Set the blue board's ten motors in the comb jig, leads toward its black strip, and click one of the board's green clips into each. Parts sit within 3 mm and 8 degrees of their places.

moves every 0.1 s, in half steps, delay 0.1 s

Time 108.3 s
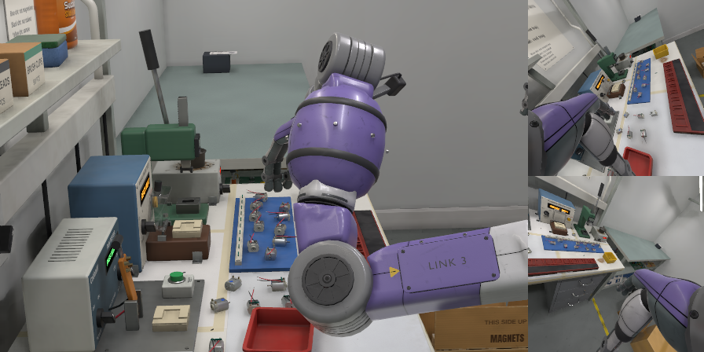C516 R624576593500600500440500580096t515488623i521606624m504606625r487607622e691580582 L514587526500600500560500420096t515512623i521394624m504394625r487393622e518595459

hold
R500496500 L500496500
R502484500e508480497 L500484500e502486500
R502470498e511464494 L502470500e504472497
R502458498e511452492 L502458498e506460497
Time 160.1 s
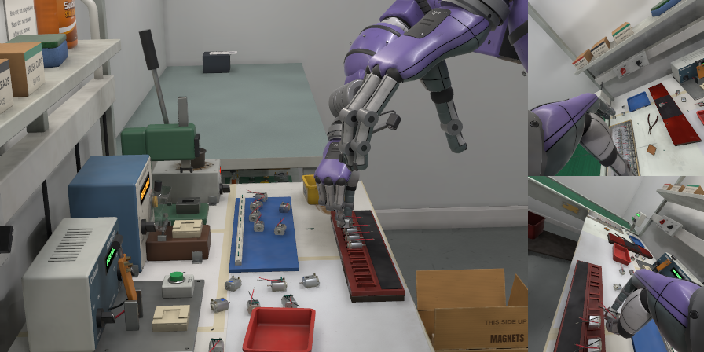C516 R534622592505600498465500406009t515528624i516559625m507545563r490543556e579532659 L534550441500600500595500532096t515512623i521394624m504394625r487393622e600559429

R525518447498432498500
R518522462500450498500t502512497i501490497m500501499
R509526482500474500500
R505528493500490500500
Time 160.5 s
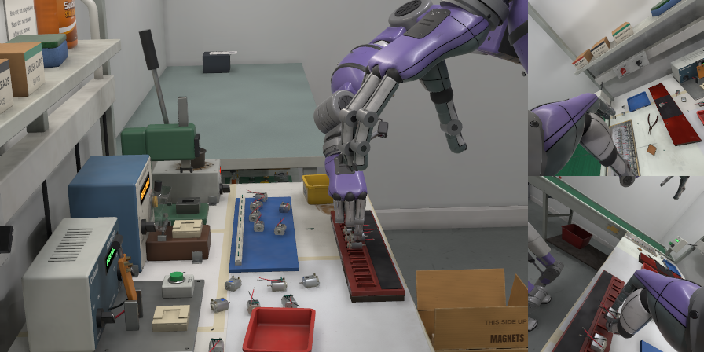C516 R538626584507600499500499400009t515528624i516559625m507545563r490543556e575544658 L533550441500600500595500532096t515512623i521394624m504394625r487393622e600559429

R502522500
R500512500
R498506500
hold
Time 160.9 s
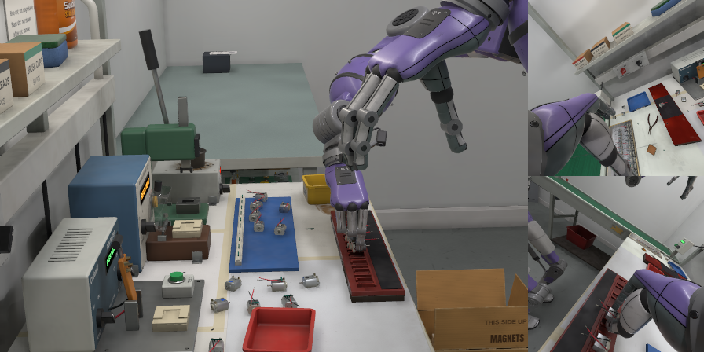C516 R538630583507600499502499400009t515528624i516559625m507546562r490543556e574549657 L533550441500600500595500532096t515512623i521394624m504394625r487393622e600559429

hold
hold
R500504500504500501500
R500510498506498501500
R500510498
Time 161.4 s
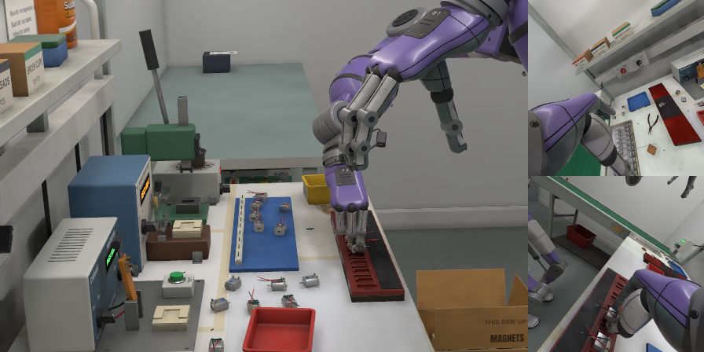C516 R538630583506600501502500400009t515528624i516559625m507546562r490543556e574549657 L534550441500600500595500532096t515512623i521394624m504394625r487393622e600559429

R498508500
R498506500
R496504499
R496504499
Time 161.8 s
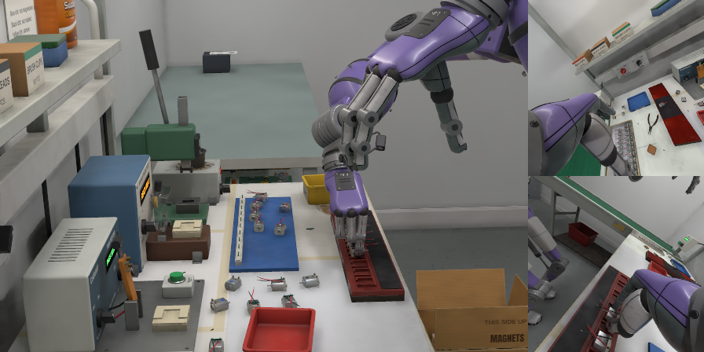C516 R537632583506600502503502400009t515528624i516559625m507546562r490543556e573552656 L534550441500600500595500532096t515512623i521394624m504394625r487393622e600559429

R498504500
hold
hold
R498500502t500509498i501492498
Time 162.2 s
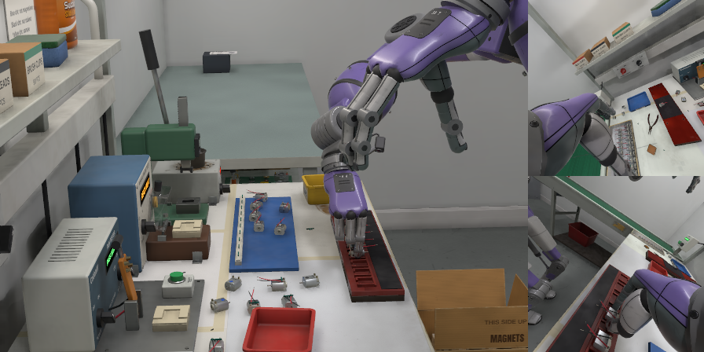C516 R537633583506600502503502400009t516528624i516559625m507545562r490543556e573552656 L534550441500600500595500532096t515512623i521394624m504394625r487393622e600559429

R499500504t500503499i500497499
Rt500499500i500501500
R498500502t500498500
R498494502t500498500i500501500
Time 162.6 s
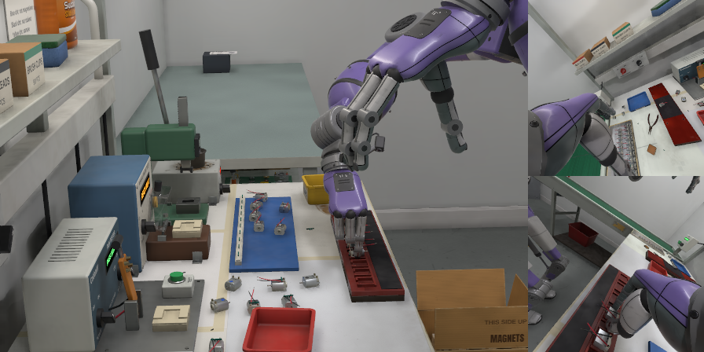C516 R537633584506600502503502400011t515527624i516560625m507545562r490543556e573552656 L534550441500600500595500532096t515512623i521394624m504394625r487393622e600559429

R500488500t500498500i499502500
R500480500t500499500
R500474502500502500500t500501500i500503500m500500502r500499502
R490466512500512500500t500502500i500503500m500497504r500499505
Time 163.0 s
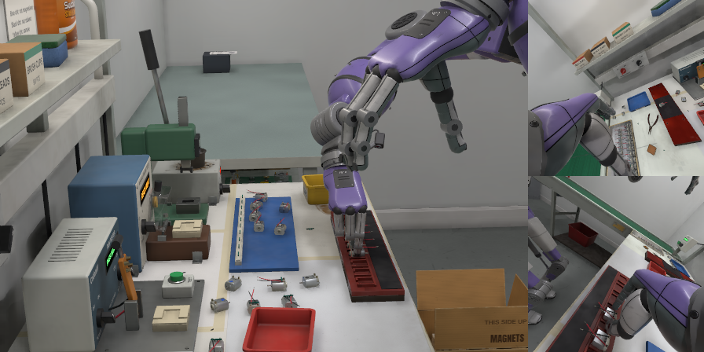C516 R537630584506600502503502400014t515525624i515562626m507545562r490543556e573550657 L533550441500600500595500532096t515512623i521394624m504394625r487393622e600559429

R476464525500526500500i500503500m500499504r500499505
R454468549500548502500m499499507r500499505
R439476570499566504500m499500505r500499505
R429486581499578504500m500500503r500498504
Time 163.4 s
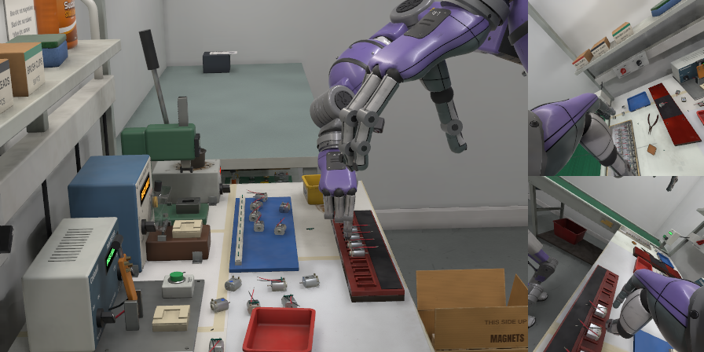C516 R532623589506600501484502401013t515527624i515566626m507544568r490542561e576541659 L533550441500600500595500532096t515512623i521394624m504394625r487393622e600559429

R429496581501578504500m500500502r500499503
R432500575501574504500m500500502
R435502572503570504500m500500502e502478498
R441500567502566502500m500500502e500488498
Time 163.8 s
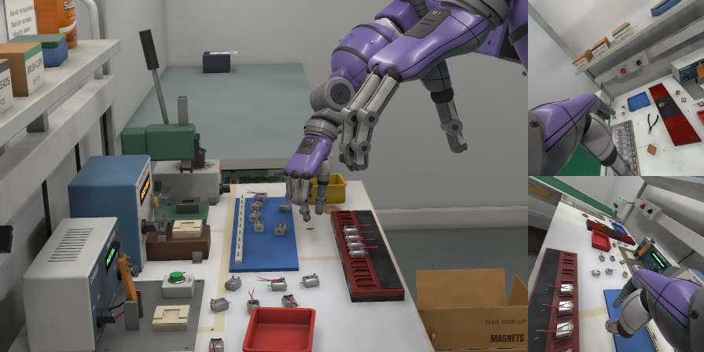C516 R515622607503600498430501429013t515527624i515566626m506543572r490540566e579529659 L533550441500600500595500532096t515512623i521394624m504394625r487393622e600559429

R442500565502564502500e502504502
R442502565503564504500
R433508571503570504500
R432514573503572504500
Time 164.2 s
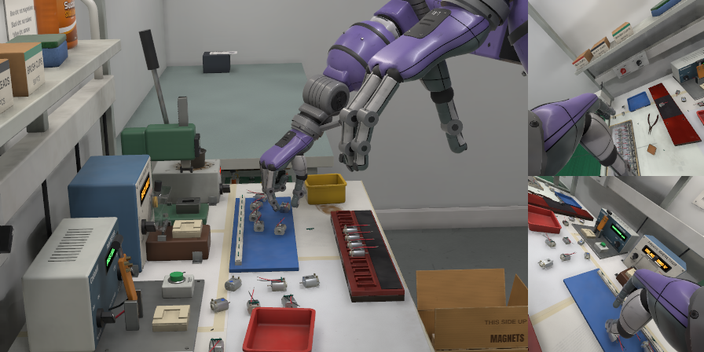C516 R503622621501600498405501468013t515527624i515566626m506543574r490540566e579533659 L534550441500600500595500532096t515512623i521394624m504394625r487393622e600559429

R445522558505558503500
R464526539504538501500
R482526515502516502500
R495524505502506502500
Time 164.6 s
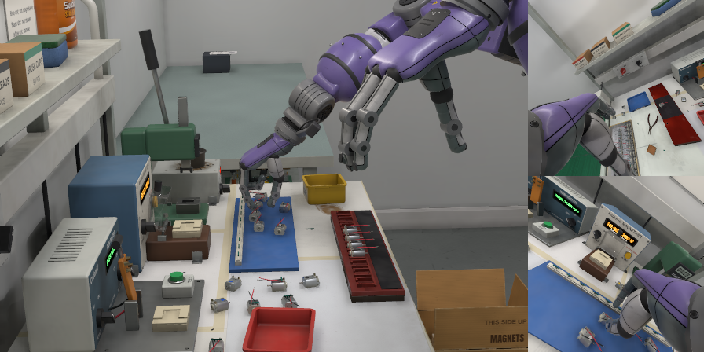C516 R494626631500600499400500501013t515527624i515566626m506543574r490540566e577540659 L533550441500600500595500532096t515512623i521394624m504394625r487393622e600559429

R500520500
R500512500
hold
hold
